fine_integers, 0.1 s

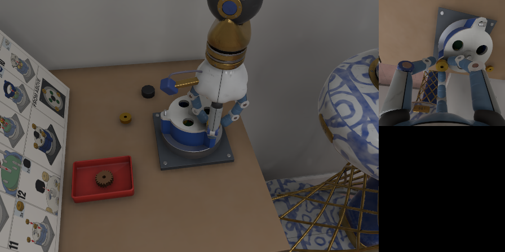R 434 3 98, 0 0 -100, -32 -95 0, 28, tips 0 -22 146, 19 11 146, -19 11 146. Base. Camera 568 404 565, -14 -64 -75, -99 16 5
43426,269,9809,-30990,5042,-61,2838,0,-2211,14608,1926,1098,14604,-1934,1109,14602,0,0,0

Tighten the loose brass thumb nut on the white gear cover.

43432,277,9886,-31257,-2877,-51,3000,0,-2255,14689,1967,1132,14683,-2010,1149,14682,7,-8,1
